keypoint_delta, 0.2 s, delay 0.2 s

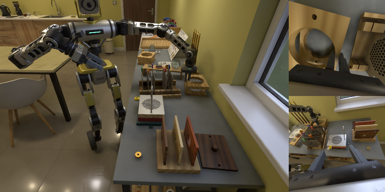R -210 287 712, 78 60 19, 23 0 -97, 75. L 331 573 1099, -1 100 0, -100 -1 7, 13. Base. Camera 653, 0 55 84, 100 0 0

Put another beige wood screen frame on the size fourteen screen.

R500500500499500500499500500 L459434467515501499491500501 B500500500
